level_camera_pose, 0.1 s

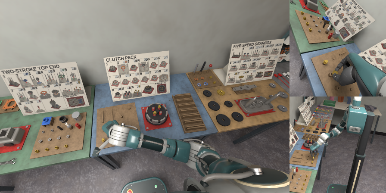R -180 662 233, -1 100 1, -68 -1 73, 1, tips 15 35 124, 16 57 125, 7 45 63, -11 43 56, -22 42 51. Base. Head -11 53. Camera 1527, 0 80 60, 100 0 0
R455666308499600501432499573001t500500500i500500500m500500500r500500500l500500500 B500500500 E500500

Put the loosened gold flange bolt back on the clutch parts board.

R455667308499600501431499573000t501508497i501492497
